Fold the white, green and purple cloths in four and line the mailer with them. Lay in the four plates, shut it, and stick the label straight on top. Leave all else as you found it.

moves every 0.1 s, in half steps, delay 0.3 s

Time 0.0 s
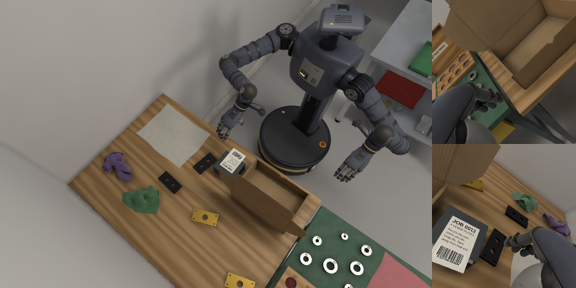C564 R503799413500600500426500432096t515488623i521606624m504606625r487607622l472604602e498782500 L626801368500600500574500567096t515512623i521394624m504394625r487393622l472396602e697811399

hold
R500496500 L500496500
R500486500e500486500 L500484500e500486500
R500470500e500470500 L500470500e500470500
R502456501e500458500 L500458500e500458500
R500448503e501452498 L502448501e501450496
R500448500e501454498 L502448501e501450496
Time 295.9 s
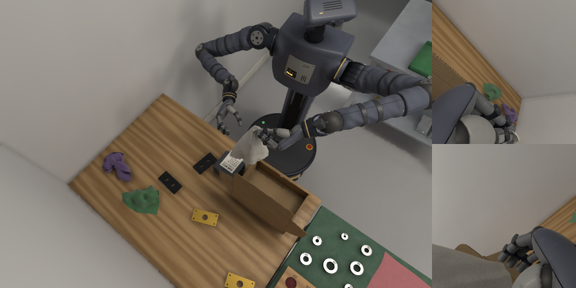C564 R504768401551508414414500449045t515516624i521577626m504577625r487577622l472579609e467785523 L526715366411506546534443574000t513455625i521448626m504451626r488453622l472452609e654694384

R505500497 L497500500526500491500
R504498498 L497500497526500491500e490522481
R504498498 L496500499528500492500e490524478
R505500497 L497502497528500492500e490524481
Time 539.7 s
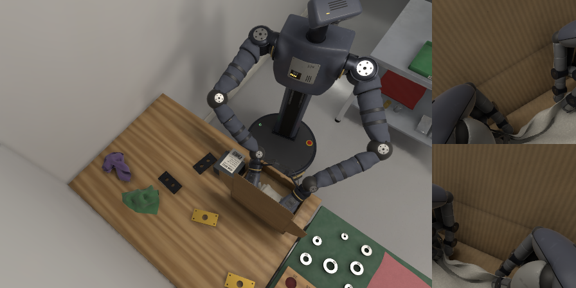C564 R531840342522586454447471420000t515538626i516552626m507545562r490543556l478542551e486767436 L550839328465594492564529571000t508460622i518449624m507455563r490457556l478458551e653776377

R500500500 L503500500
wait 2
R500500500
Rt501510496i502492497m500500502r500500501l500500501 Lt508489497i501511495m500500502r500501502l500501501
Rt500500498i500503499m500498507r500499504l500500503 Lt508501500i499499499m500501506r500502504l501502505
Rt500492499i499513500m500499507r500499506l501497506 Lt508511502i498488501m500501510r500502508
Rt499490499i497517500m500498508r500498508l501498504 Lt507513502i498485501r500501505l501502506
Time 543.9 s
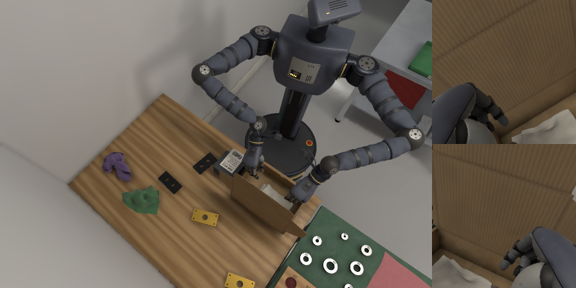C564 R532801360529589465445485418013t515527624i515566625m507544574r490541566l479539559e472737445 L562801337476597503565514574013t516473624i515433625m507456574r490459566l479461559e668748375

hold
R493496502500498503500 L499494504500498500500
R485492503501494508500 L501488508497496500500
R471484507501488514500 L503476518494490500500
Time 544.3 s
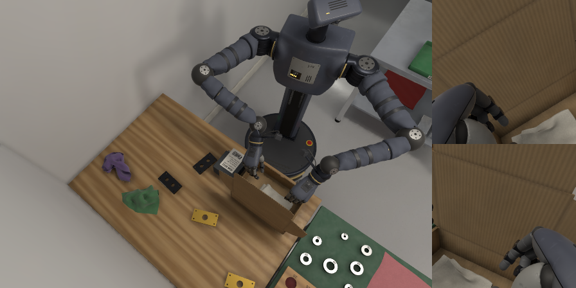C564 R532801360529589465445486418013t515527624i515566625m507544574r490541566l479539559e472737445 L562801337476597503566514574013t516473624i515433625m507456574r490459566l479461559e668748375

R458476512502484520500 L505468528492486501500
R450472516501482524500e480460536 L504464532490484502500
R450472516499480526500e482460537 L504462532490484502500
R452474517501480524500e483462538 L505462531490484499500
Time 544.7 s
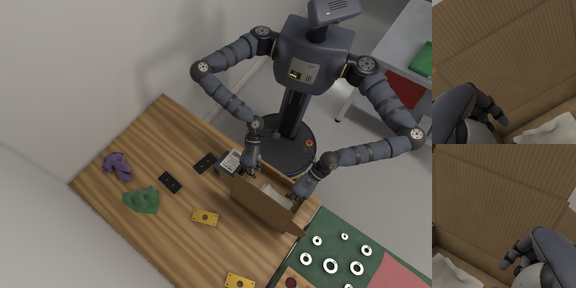C564 R526798362523592468454481413013t515527624i515566625m507544574r490541566l479539559e469732449 L563796340475597498560517578013t516473624i515433625m507456574r490459566l479461559e669747375

R454476514502482523500e485466537 L506464526490484499500
R465480510501486517500e491476526 L503474518494488500500
R479488506501492511500e497480516 L501482511497494500500
R492496501500496506500e500490506
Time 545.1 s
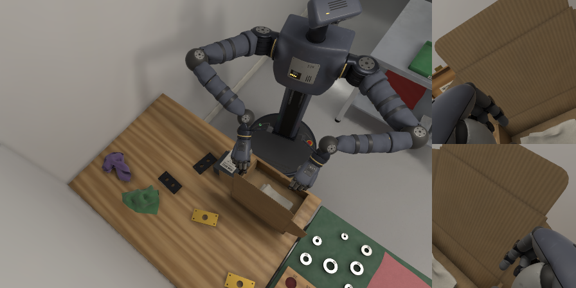C564 R515793365511595471471475408013t515527624i515566625m507544574r490541566l479539559e466724457 L564788346475596487550524583013t516473624i515433625m507456574r490459566l479461559e670746376

hold
L500500500500500500500
hold
hold
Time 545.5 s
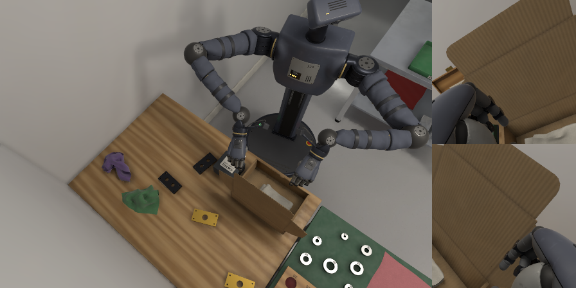C564 R512791366507596471476474407013t515527624i515566625m507544574r490541566l479539559e465722460 L565786347475596485548525584013t516473624i515433625m507456574r490459566l479461559e670745376

B500500494
B500500484
B500500471
R495500503 L496500502 B500500460
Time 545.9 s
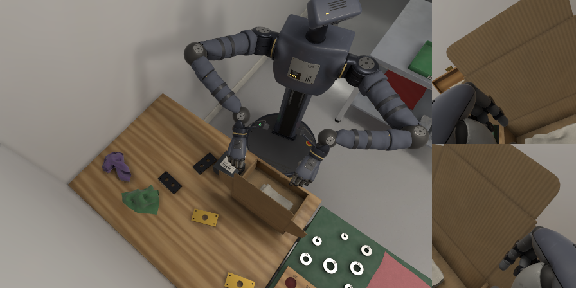C564 R512791366507596471475474407013t515527624i515566625m507544574r490541566l479539559e465722460 L564786348475596485548526584013t516473624i515433625m507456574r490459566l479461559e669745375

B500500450
L496500502 B500500441
B500500433
L499500502 B500500428
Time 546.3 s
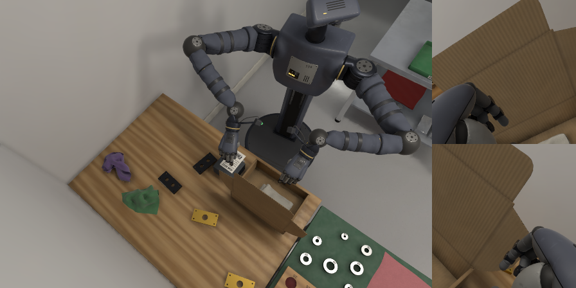C564 R498791376503596471465474410013t515527624i515566625m507544574r490541566l479539559e463722475 L548786352473596488557525578013t516473624i515433625m507456574r490459566l479461559e656745367

R499498502 B500500424
B500500422
R500500503 B500500422
B500500424
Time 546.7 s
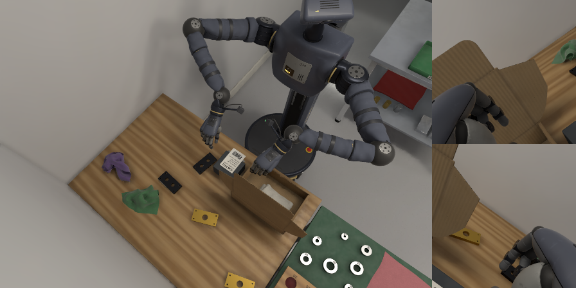C564 R476791399497596471447474419013t515527624i515566625m507544574r490541566l479539559e462722503 L519786365472596494572525564013t516473624i515433625m507456574r490459566l479461559e628746357

B500500427
B500500432
B500500440
B500500448
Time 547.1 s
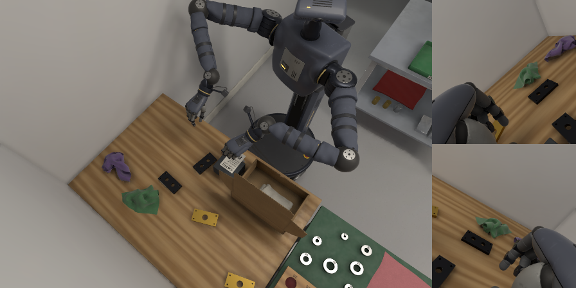C564 R458791429491596472430474434013t515527624i515566625m507544574r490541566l479539559e468722533 L492786385471596501585525546013t516473624i515433625m507456574r490459566l479461559e596746353

R501498498 B500500458
B500500469
R501498496 L503500497 B500500481
B500500492
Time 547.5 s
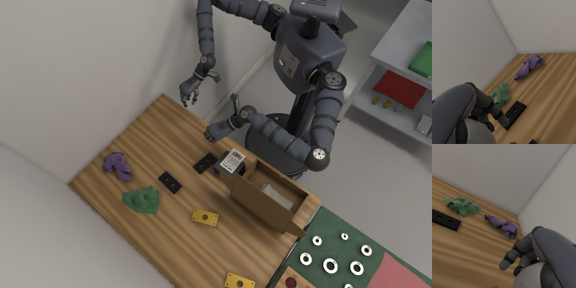C564 R450791451486596474420474446013t515527624i515566625m507544574r490541566l479539559e477722552 L477786403472596505591525532013t516473624i515433625m507456574r490459566l479461559e574746354

R501500496 L503500497
hold
hold
R502500501
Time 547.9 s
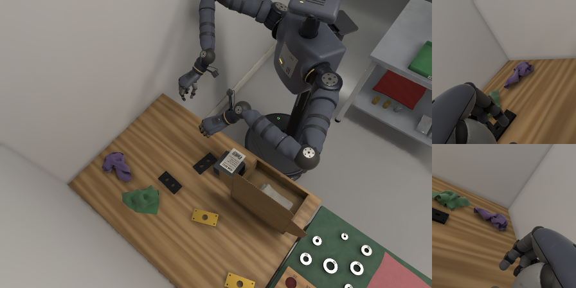C564 R449791456485596474418474449013t515527624i515566625m507544574r490541566l479539559e479722556 L474786407472596506592525528013t516473624i515433625m507456574r490459566l479461559e570746355

hold
hold
L501500498
hold
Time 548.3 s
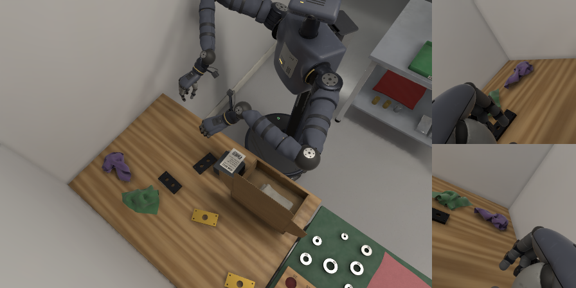C564 R449791456485596475418474449013t515527624i515566625m507544574r490541566l479539559e479722556 L474786407472596506592525528013t516473624i515433625m507456574r490459566l479461559e570746355

hold
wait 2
L498498499500502500500e499508502
L497498500498506499500e499518502
L496498499497508497500e503532500
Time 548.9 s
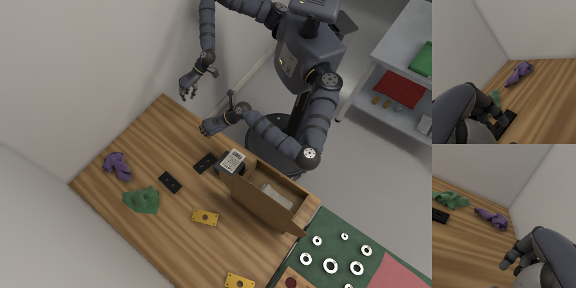C564 R449791455485596475418474449013t515527624i515566625m507544574r490541566l479539559e479722556 L474786406472596506592525528013t516473624i515433625m507456574r490459566l479461559e570746355

L494496495496508499500e504540501
L495496490496510499500e506544502
L497498485496510499500e512550502
L499500476494512498500e515556504
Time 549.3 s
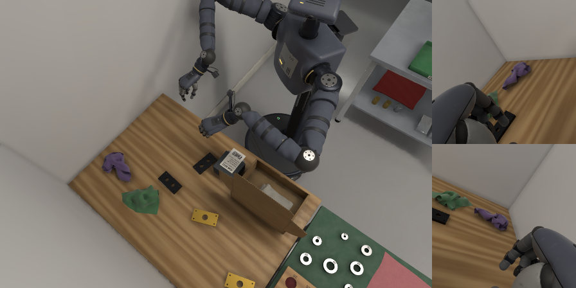C564 R449791455485596474418474449013t515527624i515566625m507544574r490541566l479539559e479722556 L473785406473596506594525523013t516473624i515433625m507456574r490459566l479461559e570751355

L501502467494512498500e518558507
L505504460494510498500e523558507
L510508451494508498500e524556509
L514512446495508496500e528554510
